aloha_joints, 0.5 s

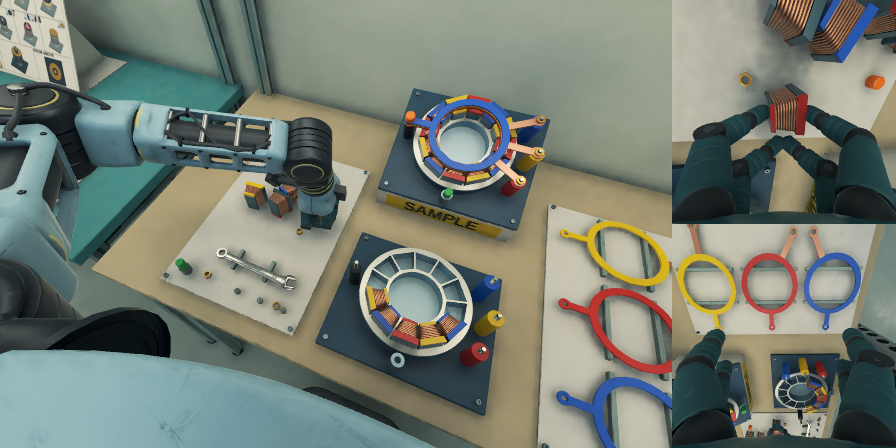R joints 133 74 -119 112 -75 98 36, 414 -340 1131, 0 0 -100, -100 0 0, 112, tips 19 -66 131, 19 66 131, -19 66 131, -19 -66 131. L joints 79 54 -97 118 63 -76 -104, 454 188 929, 24 3 -97, 96 13 24, 29, tips 19 24 130, 19 -21 131, -19 -6 131, -19 4 130. Torso joints 758. Base. Camera 119 26 1445, 51 21 -83, 38 -93 0
[1.372, 0.942, -1.685, 2.057, 1.093, -1.319, -1.809, 0.26, 0.019, 0.024, 0.130, 0.019, -0.021, 0.131, -0.019, -0.006, 0.131, -0.019, 0.004, 0.130, 2.327, 1.294, -2.080, 1.951, -1.308, 1.708, 0.628, 1.00, 0.019, -0.066, 0.131, 0.019, 0.066, 0.131, -0.019, 0.066, 0.131, -0.019, -0.066, 0.131, 0.758, 0.000, 0.000, 0.000]

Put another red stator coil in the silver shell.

[1.406, 0.953, -1.657, 2.081, 1.136, -1.359, -1.817, 0.11, 0.019, -0.001, 0.120, 0.019, 0.016, 0.109, -0.019, 0.029, 0.103, -0.019, -0.031, 0.103, 2.328, 1.296, -2.079, 1.953, -1.309, 1.709, 0.628, 1.00, 0.019, -0.066, 0.131, 0.019, 0.066, 0.131, -0.019, 0.066, 0.131, -0.019, -0.066, 0.131, 0.758, 0.000, 0.000, 0.000]
